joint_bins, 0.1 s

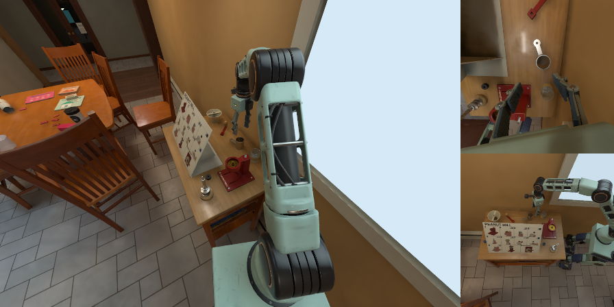R joints 0 44 -2 70 2 67 -39, 634 -19 186, -1 0 -100, 59 -80 -1, 78. Torso joints 344. Base. Head -8 48. Camera -2 124 699, 66 -9 -74, -13 -99 0

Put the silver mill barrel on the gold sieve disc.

129 137 129 119 127 128 124 143 128 128 128 128 128 128
